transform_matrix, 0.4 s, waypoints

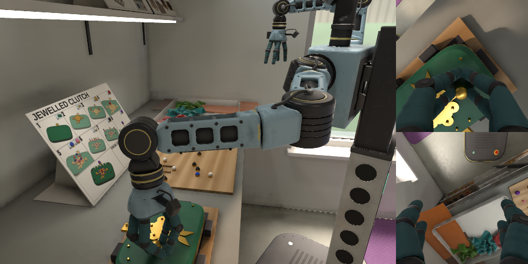R 365 -247 327, 0 0 -100, 0 100 0, 112, tips 19 -66 131, 19 66 131, -19 66 131, -19 -66 131. L 150 722 75, -17 4 -98, 23 97 -1, 0, tips 19 5 130, 19 -6 131, -19 -17 131, -19 15 131. Base. Camera -167 1001 476, 58 -73 -36, -78 -62 0
right matrix: -1.000 0.000 -0.002 0.365 0.000 1.000 0.000 -0.247 0.002 0.000 -1.000 0.327; gripper: 0.112; thumb: 0.019 -0.066 0.131; index: 0.019 0.066 0.131; middle: -0.019 0.066 0.131; ring: -0.019 -0.066 0.131
left matrix: -0.957 0.232 -0.174 0.150 0.230 0.973 0.035 0.722 0.178 -0.006 -0.984 0.075; gripper: 0.000; thumb: 0.019 0.005 0.130; index: 0.019 -0.006 0.131; middle: -0.019 -0.017 0.131; ring: -0.019 0.015 0.131
base: 0.000 0.000 0.000

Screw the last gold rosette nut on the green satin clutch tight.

right matrix: -1.000 0.000 -0.002 0.365 0.000 1.000 0.002 -0.247 0.002 0.002 -1.000 0.327
left matrix: -0.737 0.663 -0.134 0.153 0.653 0.749 0.112 0.730 0.175 -0.005 -0.985 0.077; thumb: 0.019 -0.003 0.127; index: 0.019 0.006 0.125; middle: -0.019 -0.002 0.125; ring: -0.019 -0.001 0.125
